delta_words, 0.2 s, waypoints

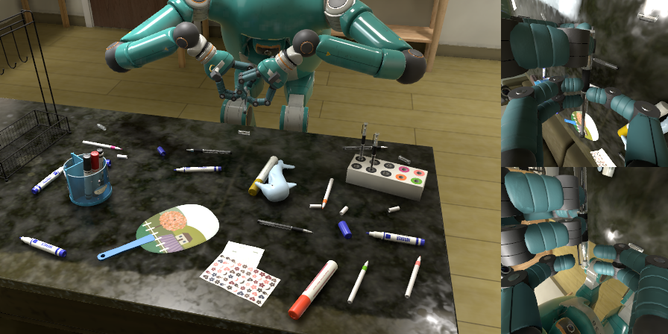R -8 651 1338, 71 71 -1, -71 71 0, 21, tips 0 -20 129, 12 18 130, -12 18 130. L -17 650 1283, -71 71 1, 71 71 0, 3, tips 0 11 129, 12 -9 130, -12 -9 130. Base. Camera 1277, 0 57 82, 100 0 0

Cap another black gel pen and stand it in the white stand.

R left 8 up 6 open 1t500500500i500499500m500500500 L right 0 close 3t500485490i500513492m500513492
